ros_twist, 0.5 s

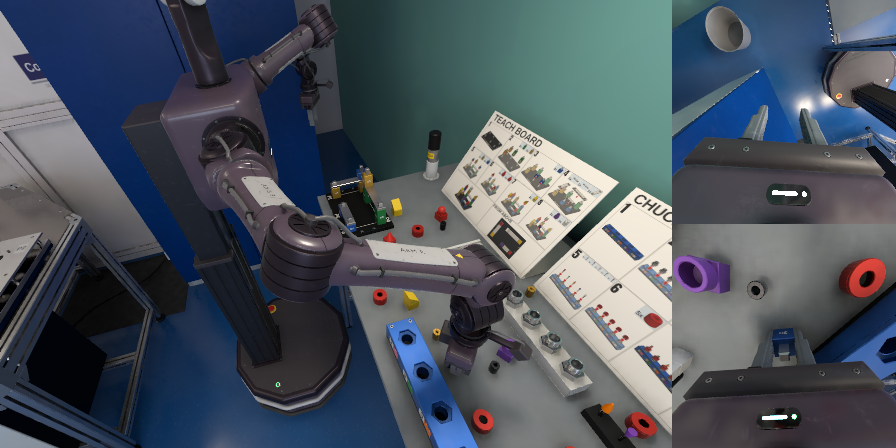R 428 -536 17, 0 1 -100, -68 -73 0, 27. L 322 532 143, -1 0 -100, -43 -90 0, 46. Base. Camera 180 -795 707, 10 74 -66, 97 -22 -11

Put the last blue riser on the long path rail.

right_twist: {linear: {x: 0.000, y: 0.005, z: 0.000}, angular: {x: 0.00, y: 0.00, z: 0.00}}
right_gripper: {position: 0.001}
left_twist: {linear: {x: 0.000, y: 0.000, z: 0.000}, angular: {x: 0.00, y: 0.00, z: 0.00}}
left_gripper: {position: 0.046}
cmd_vel: {linear: {x: 0.000, y: 0.000}, angular: {z: 0.000}}
